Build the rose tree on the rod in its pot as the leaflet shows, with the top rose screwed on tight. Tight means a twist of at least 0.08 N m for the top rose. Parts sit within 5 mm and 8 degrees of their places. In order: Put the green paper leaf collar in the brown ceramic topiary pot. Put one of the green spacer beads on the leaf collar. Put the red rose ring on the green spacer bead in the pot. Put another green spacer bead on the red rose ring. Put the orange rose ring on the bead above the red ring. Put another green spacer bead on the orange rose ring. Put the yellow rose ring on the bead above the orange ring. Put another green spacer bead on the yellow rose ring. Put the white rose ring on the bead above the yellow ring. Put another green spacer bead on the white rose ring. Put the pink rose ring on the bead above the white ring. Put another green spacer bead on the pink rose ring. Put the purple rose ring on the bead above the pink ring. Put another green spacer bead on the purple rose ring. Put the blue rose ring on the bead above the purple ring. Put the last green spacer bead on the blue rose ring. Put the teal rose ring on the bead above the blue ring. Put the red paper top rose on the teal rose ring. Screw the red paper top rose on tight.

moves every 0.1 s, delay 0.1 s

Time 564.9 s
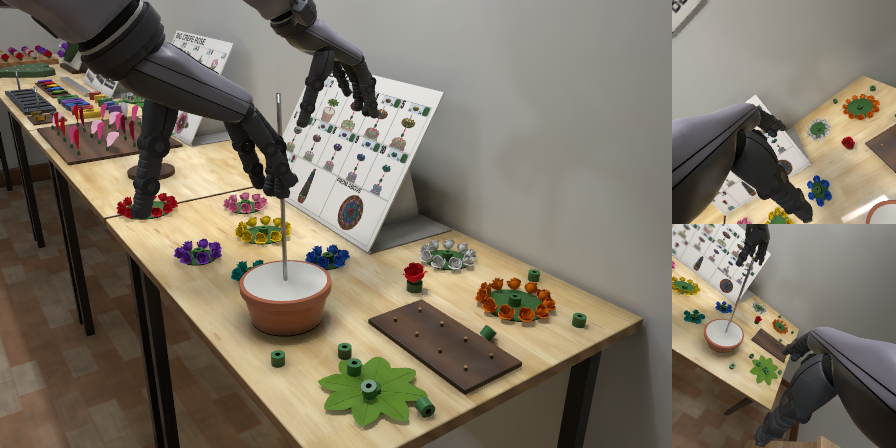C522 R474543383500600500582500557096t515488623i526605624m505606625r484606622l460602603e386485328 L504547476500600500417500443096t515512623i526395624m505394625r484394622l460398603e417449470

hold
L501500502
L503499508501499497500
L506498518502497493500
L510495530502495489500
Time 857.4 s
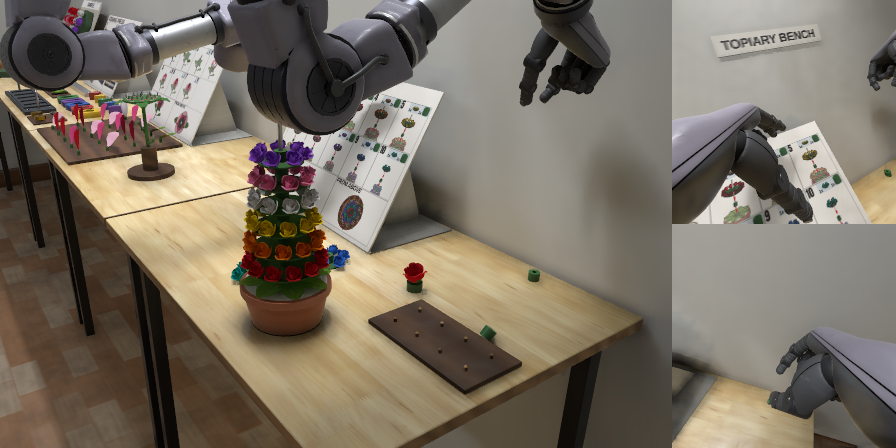C522 R573540463476592530591510541014t515526624i522567625m505544574r489540566l473538560e494523405 L512548523565575485426556462096t515512623i526395624m505394625r484394622l460398603e403525468

R505523487500517500500
R505522488500517500500
R505522488500517500500
R505522486500517499500
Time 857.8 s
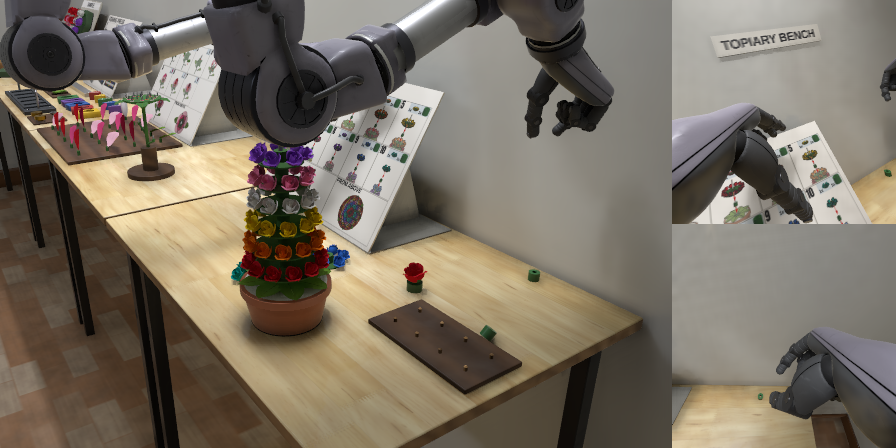C522 R576551457484592536598510516014t515526624i522567625m505544574r489540566l473538560e488525402 L512548523565575485426556462096t515512623i526395624m505394625r484394622l460398603e403525468

R505522485500517499500
R505524485500518500500
R506523487500517500500
R507525488500516500500
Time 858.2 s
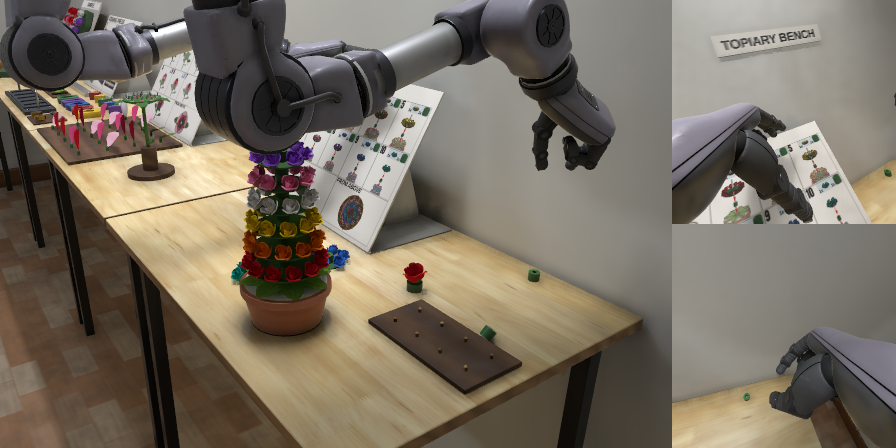C522 R579562450495592539599510487014t515526624i522567625m505544574r489540566l473538560e483526400 L512548523565575485426556462096t515512623i526395624m505394625r484394622l460398603e403525468

R505530493500513500500
R503535498500509500500
R502542502
R503546504
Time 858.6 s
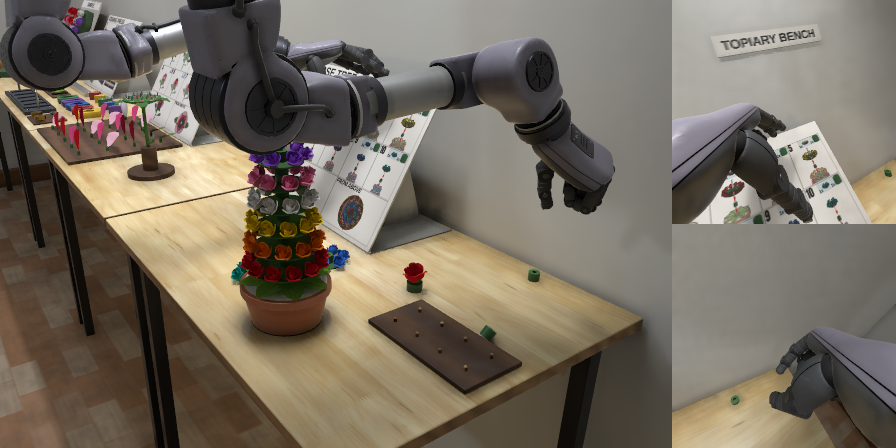C522 R581579450499592539597511477014t515526624i522567625m505544574r489540566l473538560e483526402 L512548523565575485426556462096t515512623i526395624m505394625r484394622l460398603e403524468

R502545506
R501542510
R502537515
R503531520
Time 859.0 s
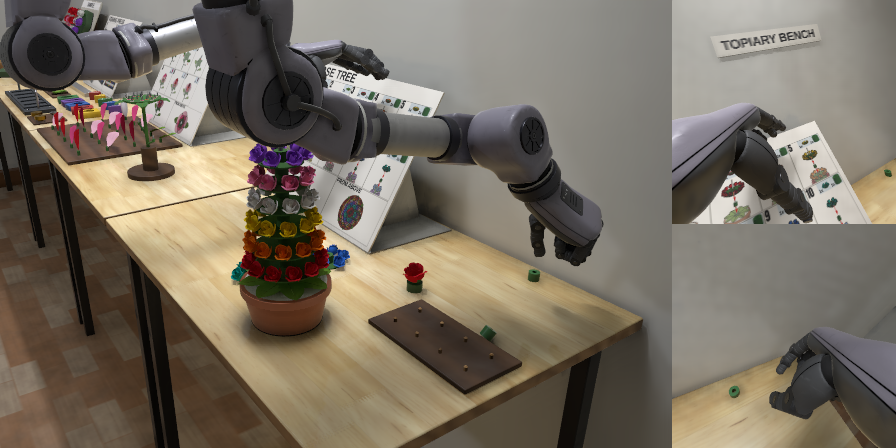C522 R582597455499592539597511477014t515526624i522567625m505544574r489540566l473538560e488524407 L512548523565575485426556462096t515512623i526395624m505394625r484394622l460398603e403524468

R502521523
R499513524
R498510524
R497508523
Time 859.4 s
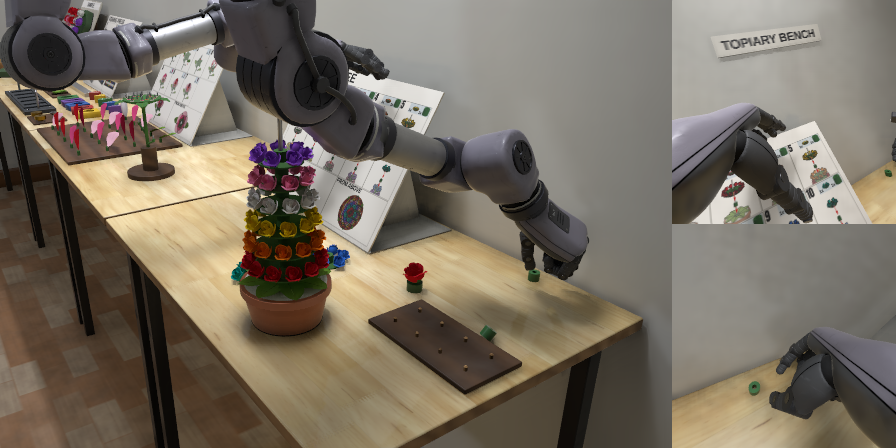C522 R581603466499592539597511477014t515526624i522567625m505544574r489540566l473538560e493521416 L512548523565575485426556462096t515512623i526395624m505394625r484394622l460398603e403524468

R498505515
hold
hold
hold
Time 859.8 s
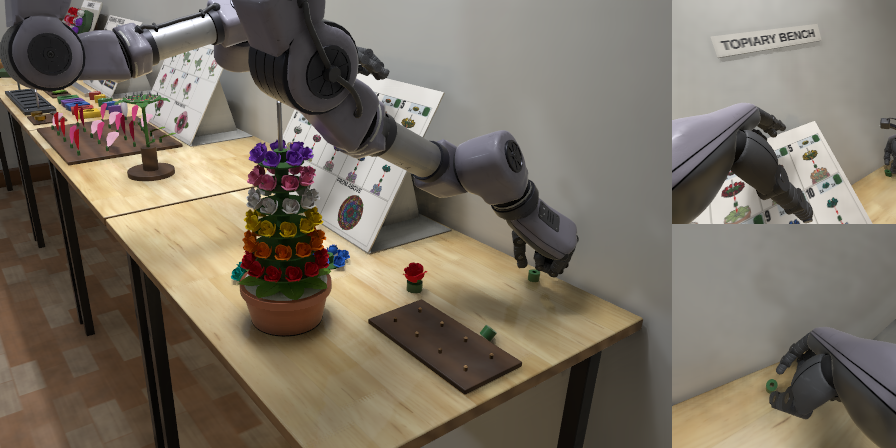C522 R581604468500592539597510477014t515526624i522567625m505544574r489540566l473538560e495520419 L512548523565575485426556462096t515512623i526395624m505394625r484394622l460398603e403524468

hold
hold
R500500499
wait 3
R501503503
R502506507
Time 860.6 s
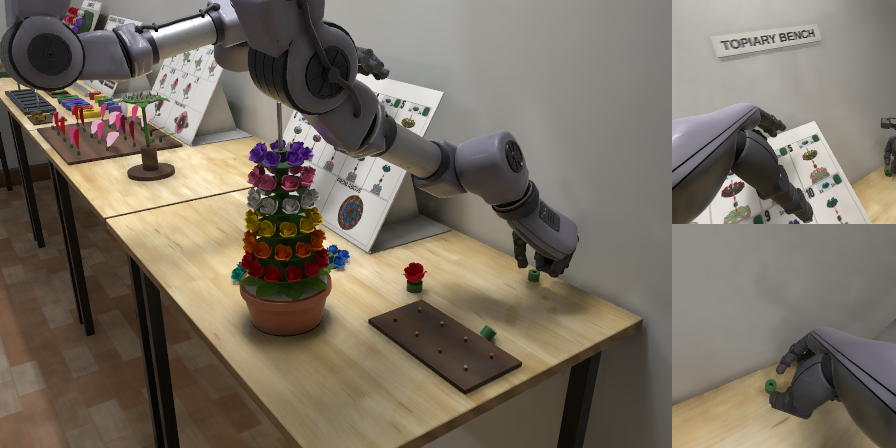C522 R581604468500592539597510477014t515526624i522567625m505544574r489540566l473538560e495520419 L512548523565575485426556462096t515512623i526395624m505394625r484394622l460398603e403524468

R501507507
R500508504
R499508500
R499508499
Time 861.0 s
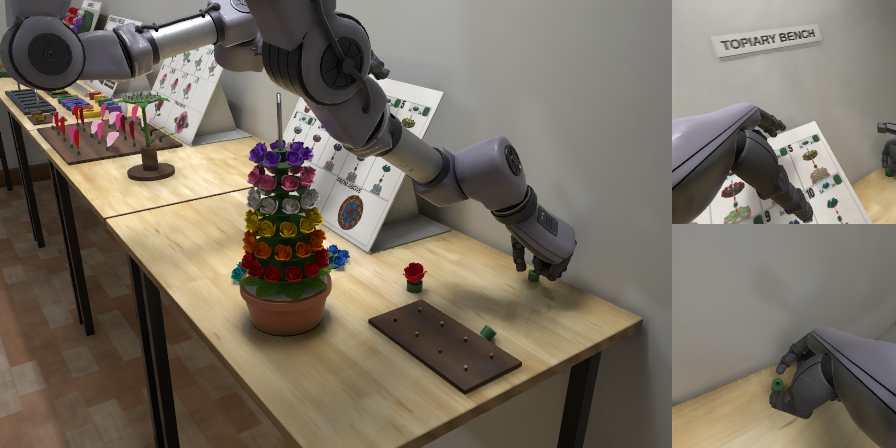C522 R581607470500592539597510477014t515526624i522567625m505544574r489540566l473538560e499518422 L512548523565575485426556462096t515512623i526395624m505394625r484394622l460398603e403524468

R500505500
hold
hold
hold
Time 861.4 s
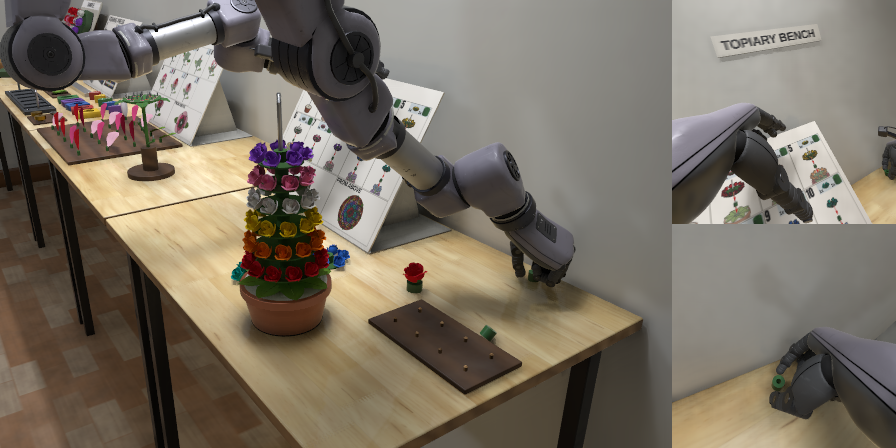C522 R581609470500592539597510477014t515526624i522566625m505544574r489540566l473538560e501517422 L512548523565575485426556462096t515512623i526395624m505394625r484394622l460398603e403524468

Rt500502500i500499500
Rt500505500i500496500
Rt500505500
Rt500505500i500495500
Rt500504500i500495500
Rt500504500i500495500
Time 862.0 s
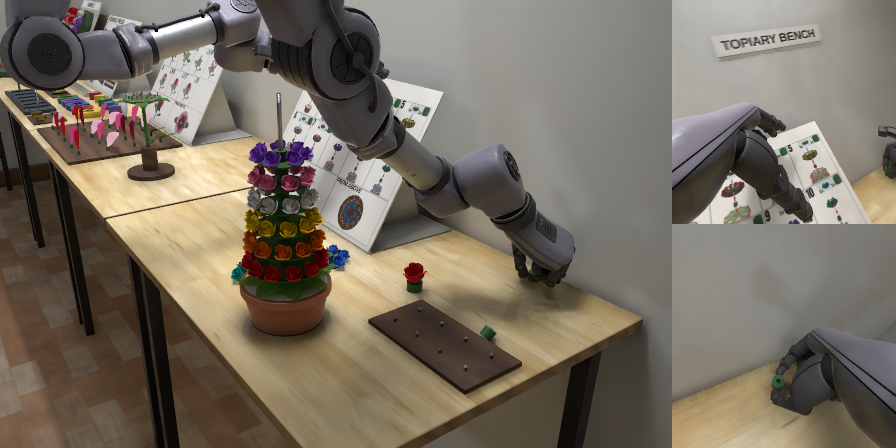C522 R581609470500592539597510477006t515532624i522562626m505544574r489540566l473538560e501517422 L512548523565575485426556462096t515512623i526395624m505394625r484394622l460398603e403524468

Rt500502500i500497500
Rt501503499i500496499l500500499
Rt501508497i499492497m500500497r500500497l500500497
hold
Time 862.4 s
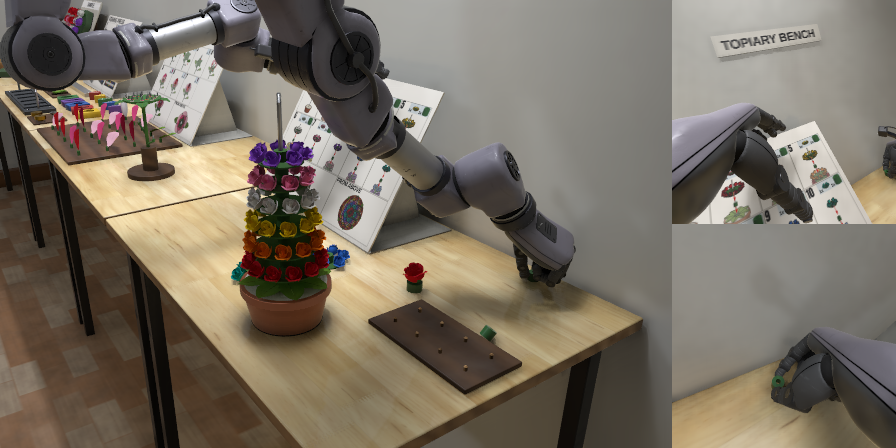C522 R581609470500592539597510477003t515533624i522559626m505544573r489540565l473538559e501517422 L512548523565575485426556462096t515512623i526395624m505394625r484394622l460398603e403524468

Rt501509498i499491497m500500497r500500497l500500497
Rm500500497r500500497l500500498
Rm500500497l500500498
Rm500500497r500500497l500500498
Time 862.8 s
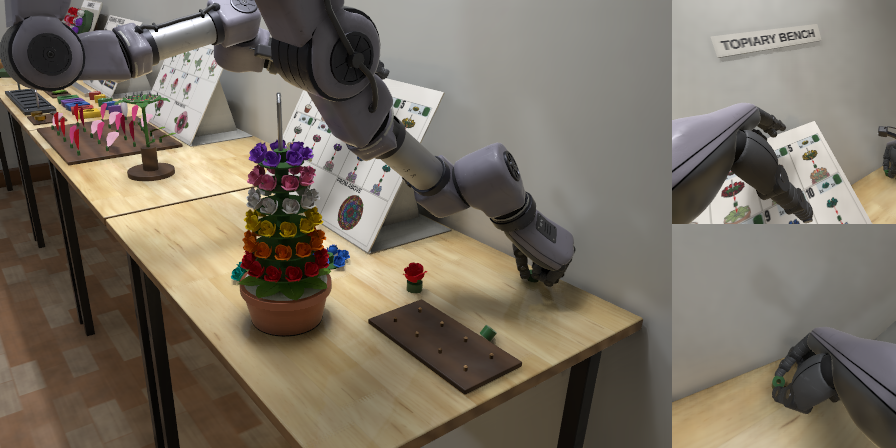C522 R581609470500592539597510477003t514534624i521559626m505544570r489540562l473538556e501517422 L512548523565575485426556462096t515512623i526395624m505394625r484394622l460398603e403524468

hold
Rm500500497r500501497l500501498
hold
hold
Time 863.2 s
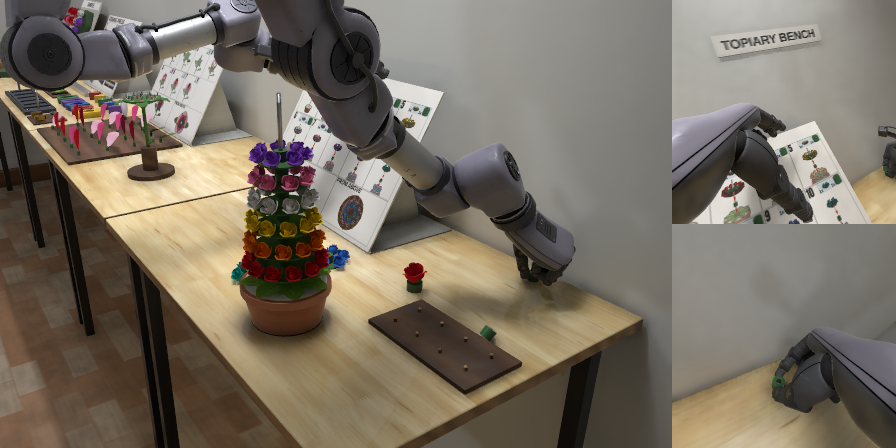C522 R581609470500592539597510477002t514534624i521559626m505544566r488541558l473539553e501517422 L512548523565575485426556462096t515512623i526395624m505394625r484394622l460398603e403524468

Rm500500497r500501498l500501498
hold
hold
R499498500m500501499r500501499l500501499
R499494498
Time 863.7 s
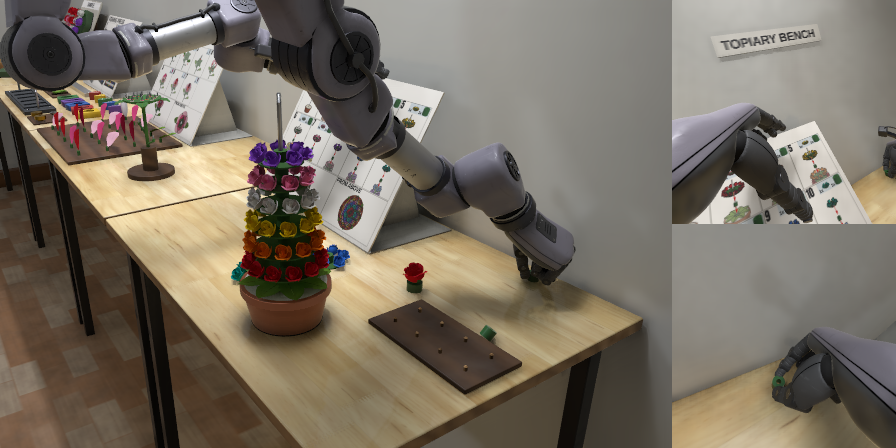C522 R581609470500592539597510477003t514534624i521559626m505544563r488542556l472539551e500517422 L512548523565575485426556462096t515512623i526395624m505394625r484394622l460398603e403525468

R499490493
R500487487
R502485479
R502483472
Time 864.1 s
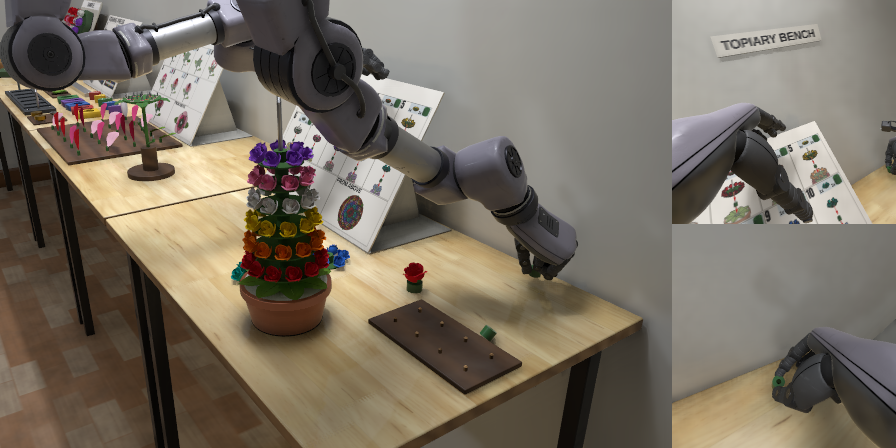C522 R581604466500592539597510477003t514534624i521559626m505545562r488543556l472540550e493521416 L512548523565575485426556462096t515512623i526395624m505394625r484394622l460398603e403525468

R501477468t503509498
R499470469
R497466476500498500500
R496463482500495500500
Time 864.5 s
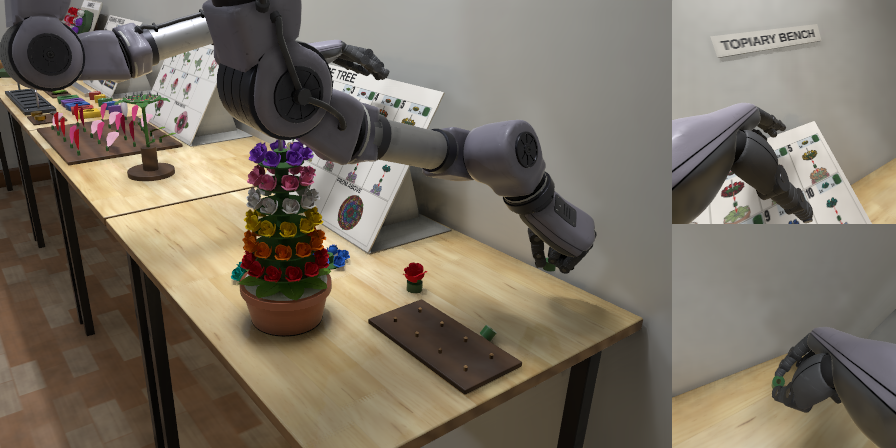C522 R581591452499592539597510478003t515534624i522559626m505545562r488543556l472540550e485525404 L512548523565575485426556462096t515512623i526395624m505394625r484394622l460398603e403525468

R496463489500490500500
R496465496500486500500
R497464500500483500500
R496465501500482501500
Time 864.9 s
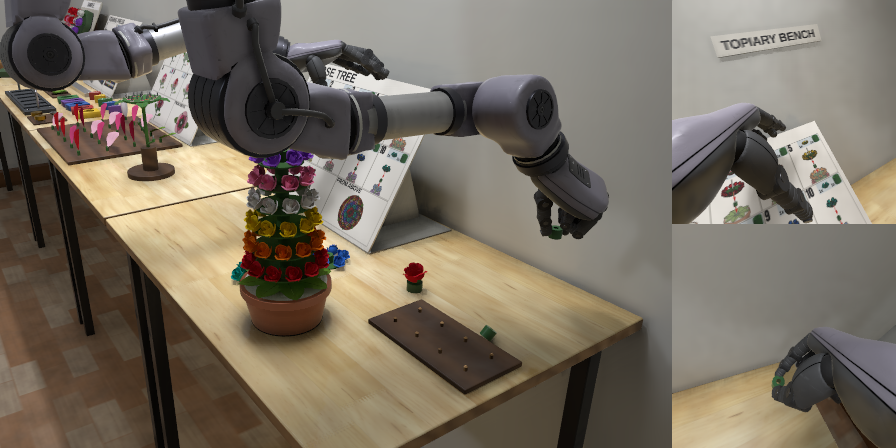C522 R579576449494592539599510493003t515534625i522559626m505545562r488543556l472540550e483526396 L512548523565575485426556462096t515512623i526395624m505394625r484394622l460398603e403525468

R494467504500482501500
R491470508500483500500
R489470512501483500500
R489470514501483501500
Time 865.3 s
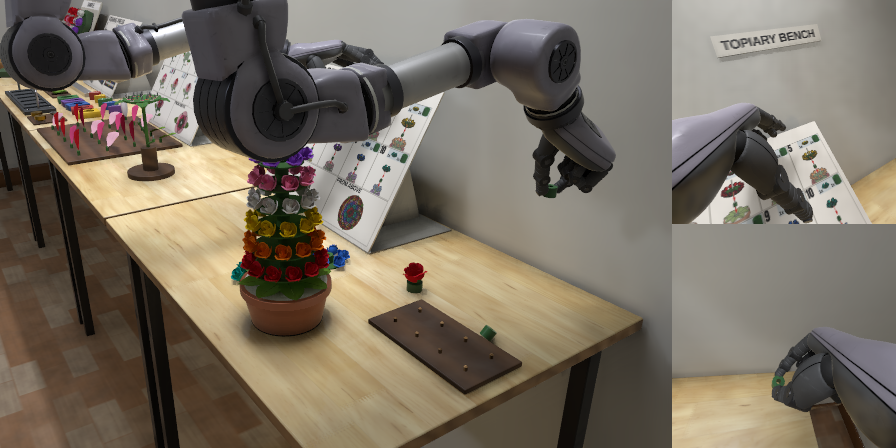C522 R574561452482592535597510523003t515534625i522559626m505545562r488543556l472540550e486526393 L512548523565575485426556462096t515512623i526395624m505394625r484394622l460398603e403525468

R489470515500482501500
R488472515500482501500
R487472516500483501500
R486471515500483501500
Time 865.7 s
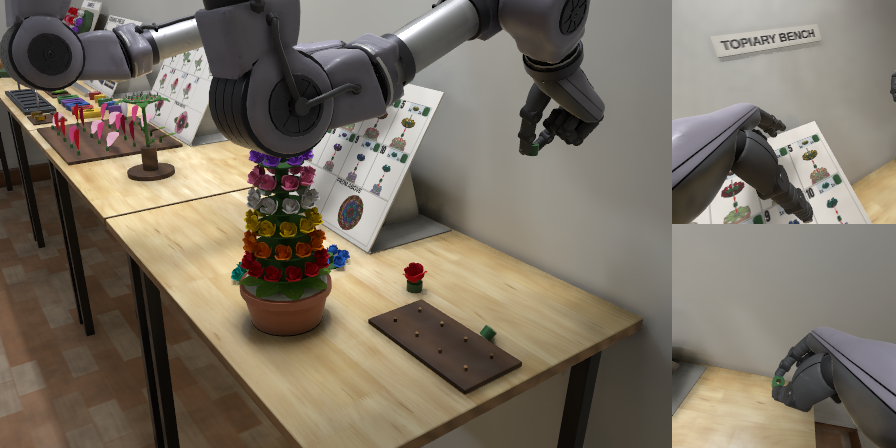C522 R568548458473592529587510548003t515534625i522559626m505545562r488543556l472540550e490525396 L512548523565575485426556462096t515512623i526395624m505394625r484394622l460398603e403524468

R486470516501483501500
R487470516501483501500
R487470516500483501500
R487470516500483500500
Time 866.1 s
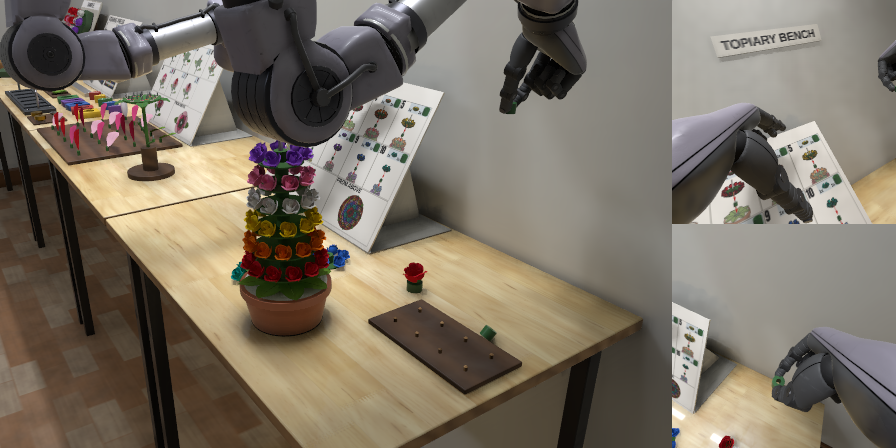C522 R561535464466592521572510569003t515534625i522559626m505545562r488543556l472540550e495523403 L512548523565575485426556462096t515512623i526395624m505394625r484394622l460398603e403524468

R487470516500483500500
R488472514500484501500
R493482508500490501500
hold
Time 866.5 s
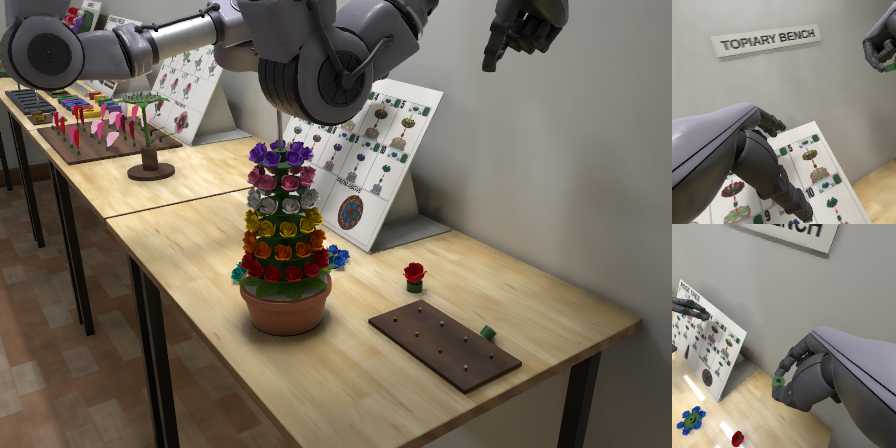C522 R556524469463592514556510583003t515534625i522559626m505545562r488543556l472540550e500520412 L512548523565575485427556462096t515512623i526395624m505394625r484394622l460398603e403524468

hold
hold
hold
hold
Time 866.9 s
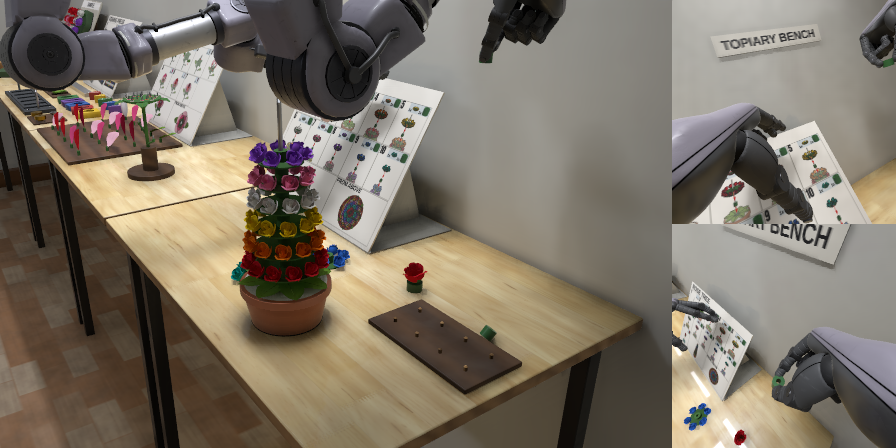C522 R556524469462592514555510583003t515534625i522559626m505545562r488543556l472540550e500520412 L512548523565575485426556462096t515512623i526395624m505394625r484394622l460398603e403524468

B497501500
R500500501 B489503500
B478505500
B467508500
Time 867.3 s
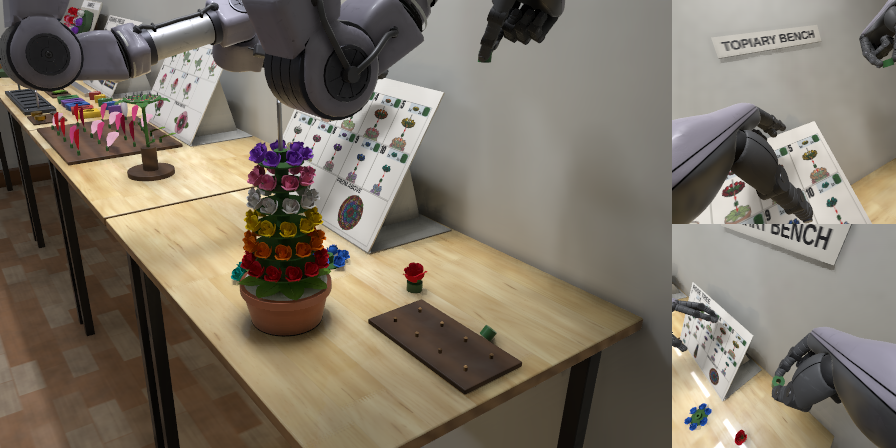C522 R552523468463592514555510583003t515534625i522559626m505545562r488543556l472540550e496520410 L508548522565575485427556462096t515512623i526395624m505394625r484394622l460398603e399525466

B457510500
B449512499
B444514499
B440515500
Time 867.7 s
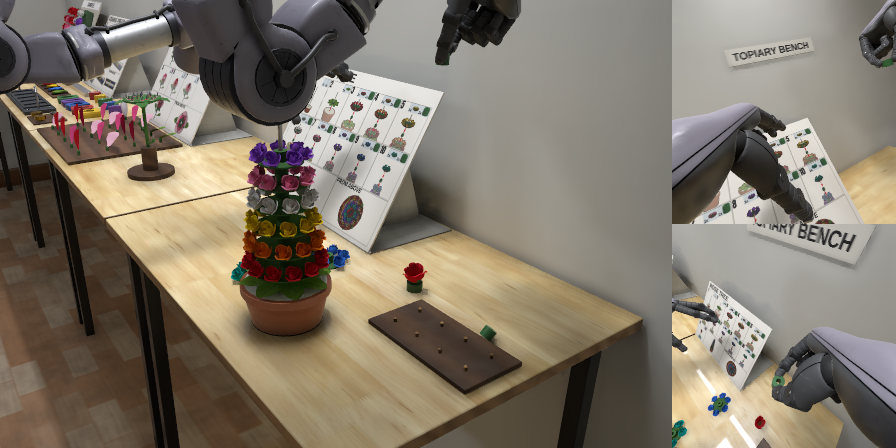C522 R534524461462592514555510583003t515534625i522559626m505545562r488543556l472540550e475520402 L490548515565575485426556462096t515512623i526395624m505394625r484394622l460398603e378525458

B437515500
B437515499
B441514499
B447512500
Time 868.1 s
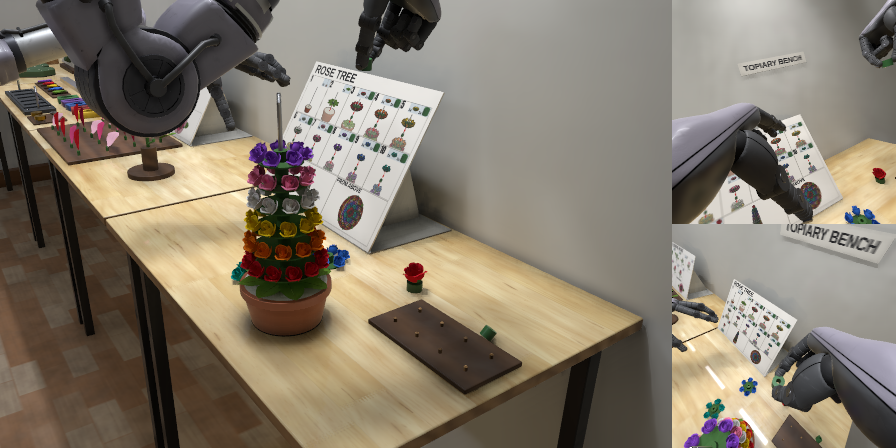C522 R504524449462592514555510583003t515534625i522559626m505545562r488543556l472540550e448520392 L460549503565575485426556463096t515512623i526395624m505394625r484394622l460398603e352525448

B453511500
B462509500
B472507500
B482504500
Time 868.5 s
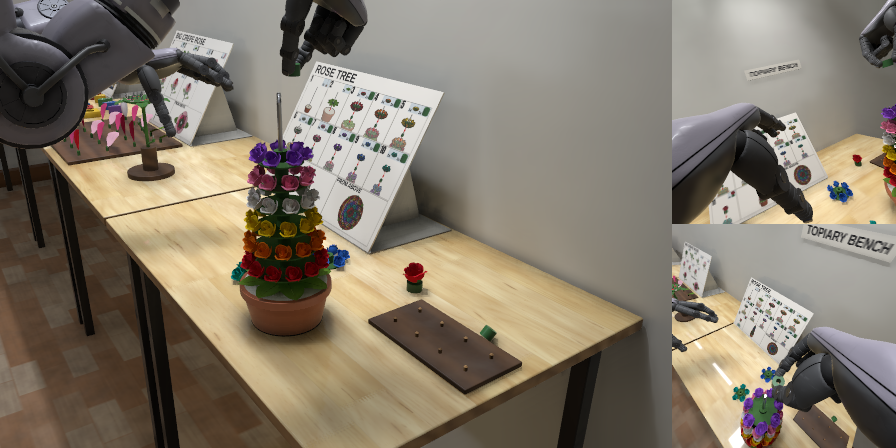C522 R487524442462592514555510583003t515534625i522559626m505545562r488543556l472540550e432520386 L443548496565575485426556462096t515512623i526395624m505394625r484394622l460398603e335524442

B492502500
hold
hold
hold
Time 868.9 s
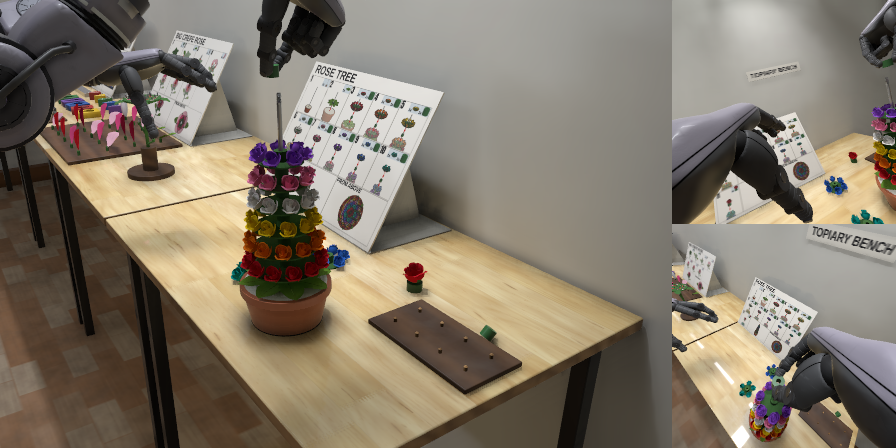C522 R486523442463592514555510583003t515534625i522559626m505545562r488543556l472540550e430520385 L442548496565575485426556463096t515512623i526395624m505394625r484394622l460398603e333524441

hold
hold
hold
R503503501
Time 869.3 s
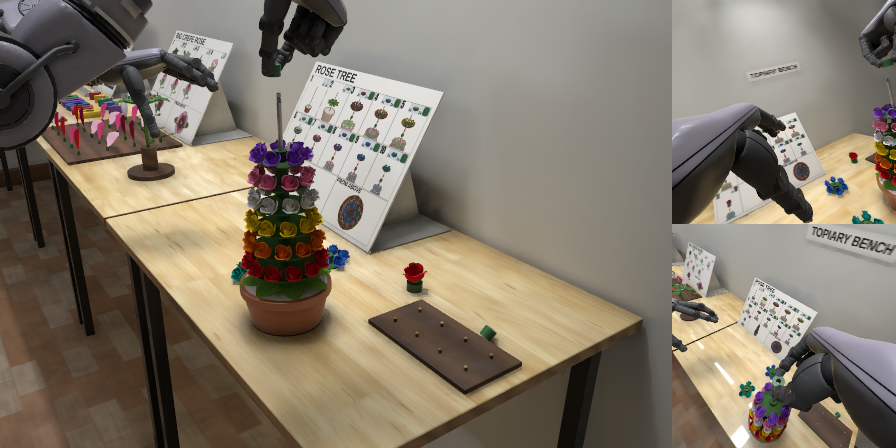C522 R485524442462592514555510583003t515534625i522559626m505545562r488543556l472540550e430520385 L442548496565575485426556463096t515512623i526395624m505394625r484394622l460398603e333524441

R505506502
R503508502
R500509501
R499506500
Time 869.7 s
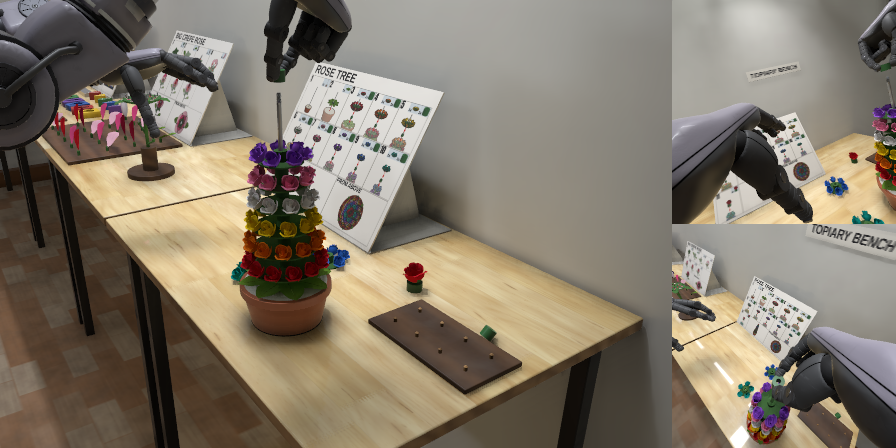C522 R487527443462592514555510583003t515534625i522559626m505545562r488543556l472540550e429520384 L442548496565575485426556463096t515512623i526395624m505394625r484394622l460398603e333524441

hold
hold
hold
hold
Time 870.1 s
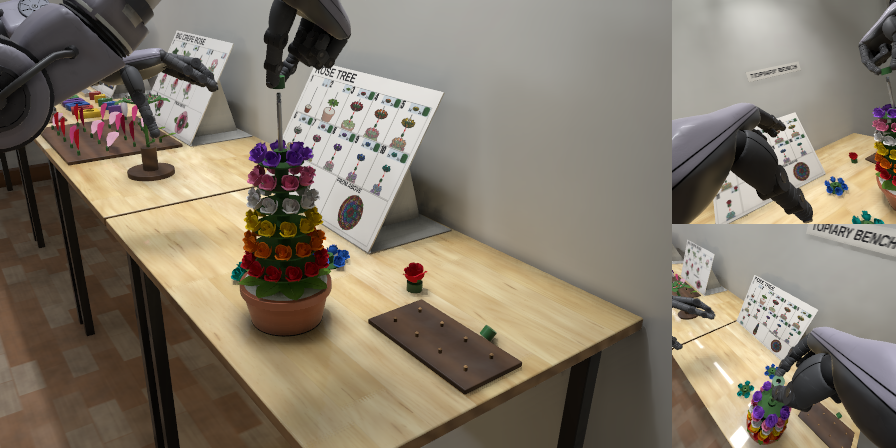C522 R487527442462592514555510583003t515534625i522559626m505545562r488543556l472540550e429520384 L442548496565575485426556463096t515512623i526395624m505394625r484394622l460398603e333524441

R500502500
R501503501
R501504500
R501504500
R500505499
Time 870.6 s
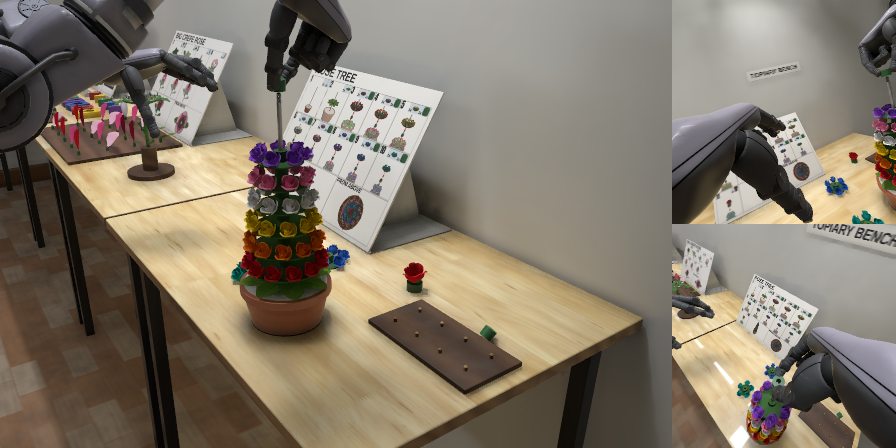C522 R487529443462592514555510583003t515534625i522559626m505545562r488543556l472540550e429521384 L442548496565575485426556463096t515512623i526395624m505394625r484394622l460398603e333524441

R500507500
R500508500
R500507500
R500504500
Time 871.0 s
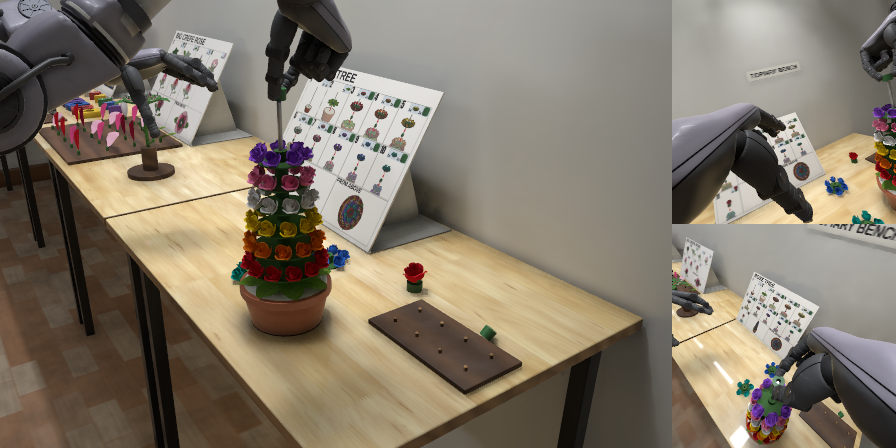C522 R487532442462592514555510583003t515534625i522559626m505545562r488543556l472540550e428521383 L442548496565575485426556463096t515512623i526395624m505394625r484394622l460398603e333524441

hold
hold
hold
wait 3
R501507501
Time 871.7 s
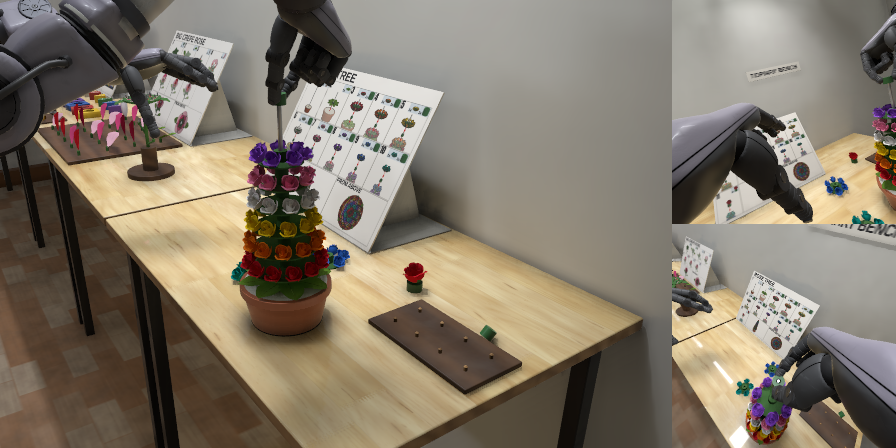C522 R487532442462592514555510583003t515534625i522559626m505545562r488543556l472540550e428521383 L442548496565575485426556463096t515512623i526395624m505394625r484394622l460398603e333524441

R500516501
R499525499
R499530498
R500525499
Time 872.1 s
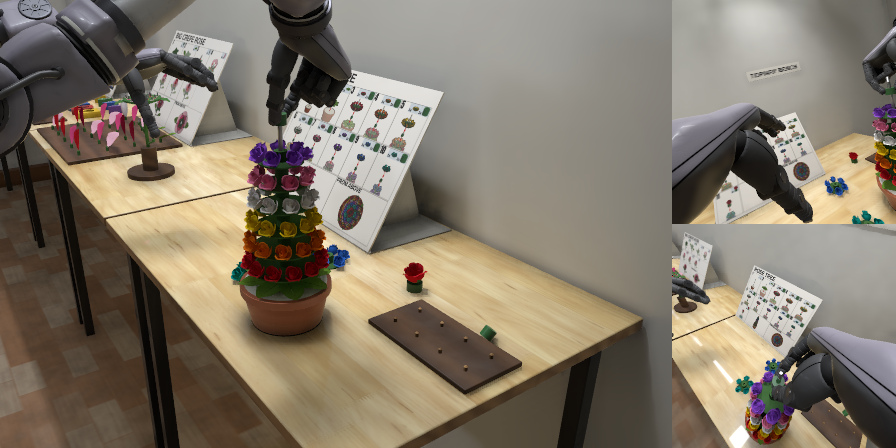C522 R487542442462592514555510583003t515534625i521559626m505545562r488543556l472540550e425522381 L442548496565575485426556463096t515512623i526395624m505394625r484394622l460398603e333525441

R500515499
R500508499
hold
hold
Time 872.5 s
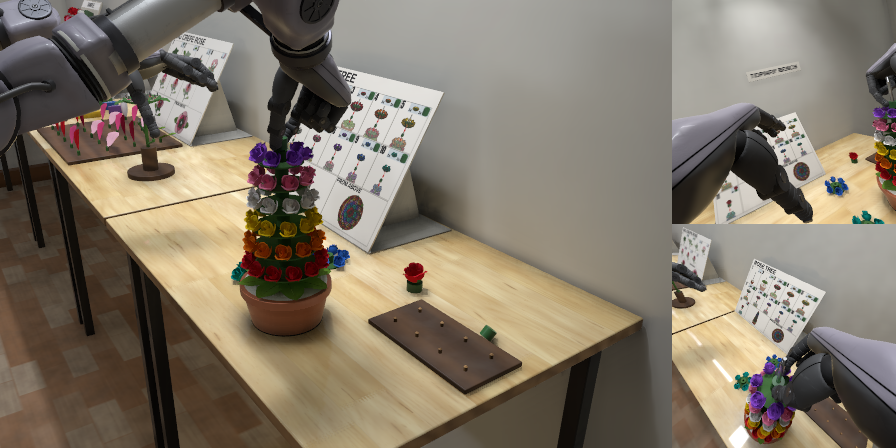C522 R487547442462592514555510583003t515534625i522559626m505545562r488543556l472540550e424523380 L442548496565575485426556463096t515512623i526395624m505394625r484394622l460398603e333524441

hold
Rt501504499i499496499
Rt500499500i500499500
Ri500501500
Rt500499500
Rt500499500i500501500
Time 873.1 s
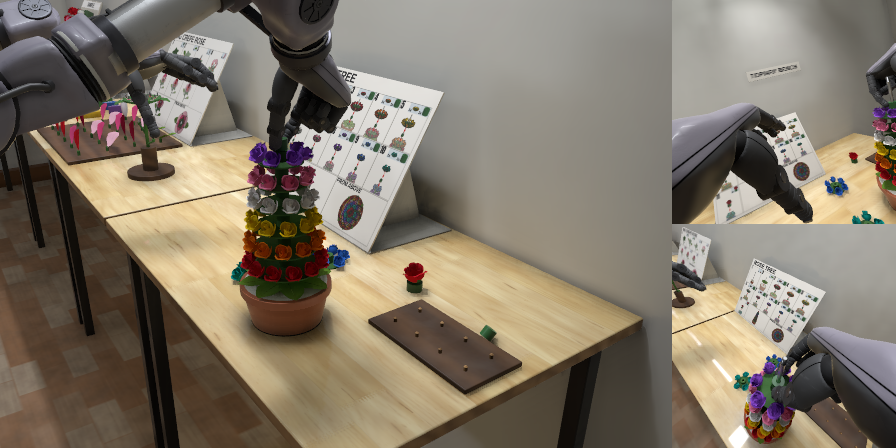C522 R487547442462592514555510583005t515533625i522561626m505545562r488543556l472540550e423523380 L442548496565575485426556463096t515512623i526395624m505394625r484394622l460398603e333524441

Rt500499500
Rt500495500i500504500m500500501
Rt500494500i500506499m500499505r500498505l500499504
Ri500505499m500498507r500497506l501498506
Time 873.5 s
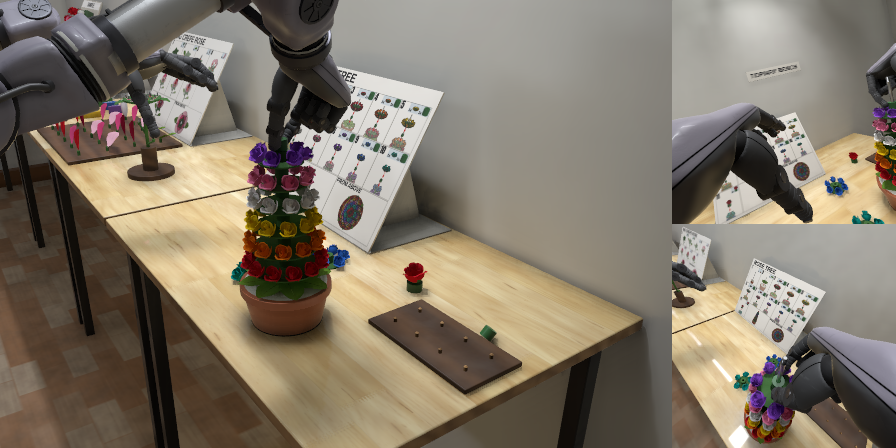C522 R487547442462592514555510583010t515530625i522565626m505544564r488542556l472540551e423523380 L442548496565575485426556463096t515512623i526395624m505394625r484394622l460398603e333524441

Ri500502500m500498507r500497507l501498506
Rt500497500m500500506r500499506l500499504
Rt500497500m500501505l500500503
Ri500499500l500500502
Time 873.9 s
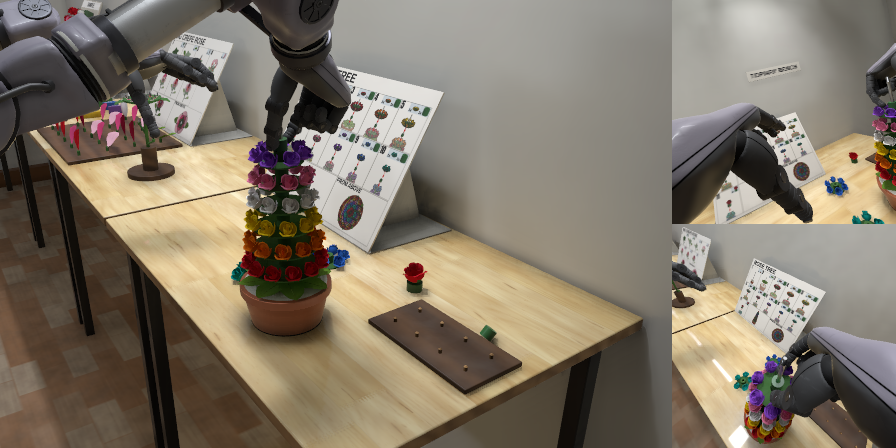C522 R487546442462592514555510583012t515528624i522567626m505543572r489539564l473538557e423523380 L442548496565575485426556463096t515512623i526395624m505394625r484394622l460398603e333524441

hold
Rr500500501
hold
Rt499498500
R500499500
R500490500
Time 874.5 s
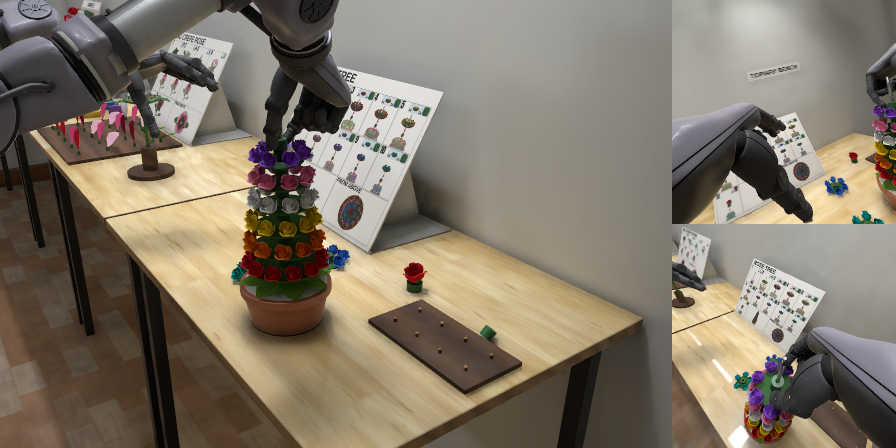C522 R487546442462592514555510583013t515527624i522566626m505544574r489540566l473538559e424523380 L442548496565575485426556463096t515512623i526395624m505394625r484394622l460398603e333524441

R501480499
R509473496t500500501
R517470492t500501500
R516471493500498497500
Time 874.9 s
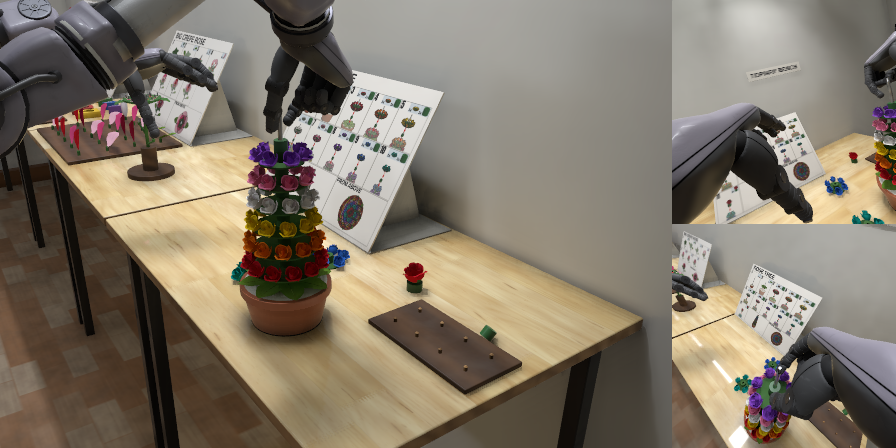C522 R489537441463592514555510583015t514525625i522566626m505544574r489540566l473538559e430521379 L442548496565575485426556463096t515512623i526395624m505394625r484394622l460398603e333525441

R509474496500495494500
R502475499499493491500
R499477501499492489500
R499485501500495493500
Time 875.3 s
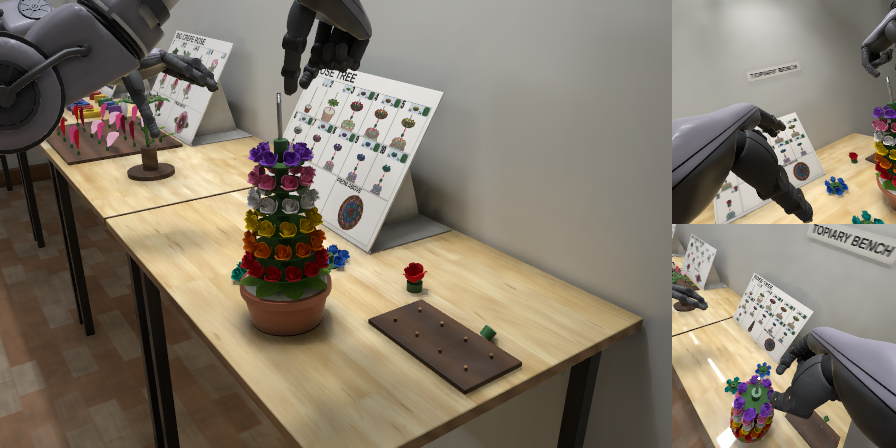C522 R493526439472595511549505587013t515526624i522566626m505544574r489540566l473538559e434519382 L442548496565575485426556462096t515512623i526395624m505394625r484394622l460398603e333524441

R499496500500498498500
hold
hold
hold
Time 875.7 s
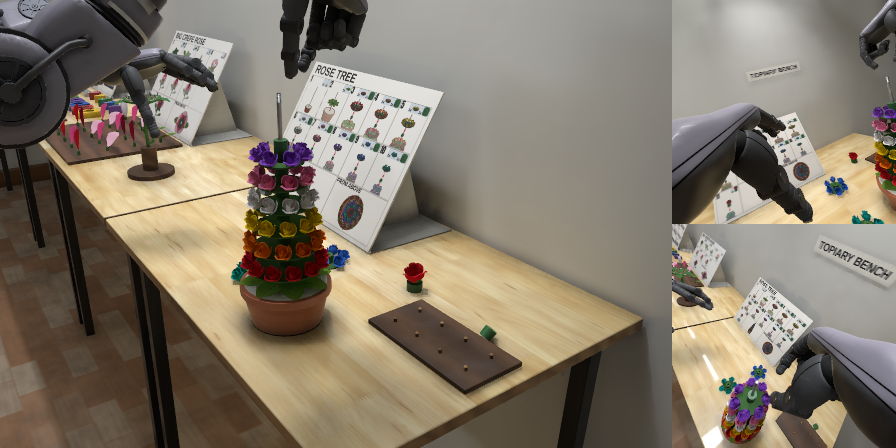C522 R493523439476597510546503589013t515526624i522566626m505544574r489540566l473538559e434519382 L442548496565575485426556463096t515512623i526395624m505394625r484394622l460398603e333524441

hold
B501502500
B505509500
B509519500
R500499503 B514530499
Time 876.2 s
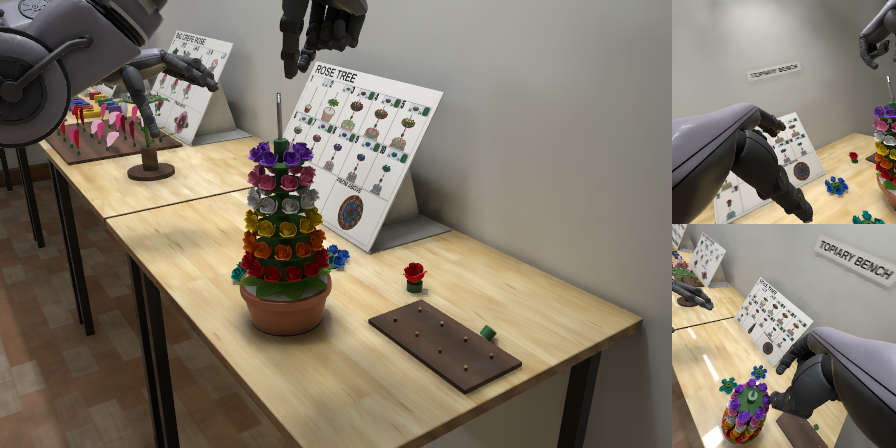C522 R493523442476597510547503588013t515526624i522566626m505544574r489540566l473538559e433519386 L442549498565575485426556462096t515512623i526395624m505394625r484394622l460398603e332524445

B518541499
B521547499
B525554499
B526556499
